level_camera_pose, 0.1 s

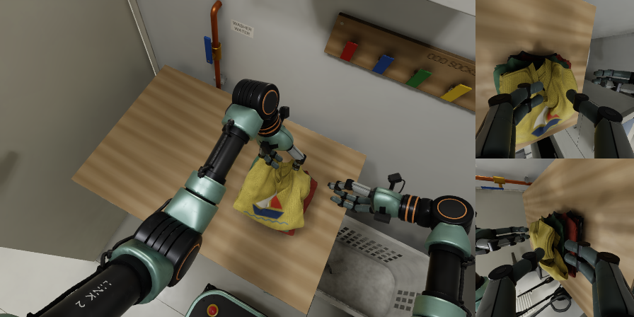R 265 689 215, -75 53 40, 47 85 -25, 30, tips 0 -24 146, 12 23 146, -12 23 147. L 136 668 282, 39 90 -20, 79 -44 -43, 35, tips 0 26 146, 12 -25 147, -12 -26 147. Base. Camera 1608, 2 91 40, 100 -2 0
R566672304425553540547585475030t500500500i500500500m500500500 L534667321539590480579456457035t500500500i500500500m500500500 B500500500

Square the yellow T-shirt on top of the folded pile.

Rt500501500m500501500 L531663321537591482580459456041t500504500i500496500m500497500
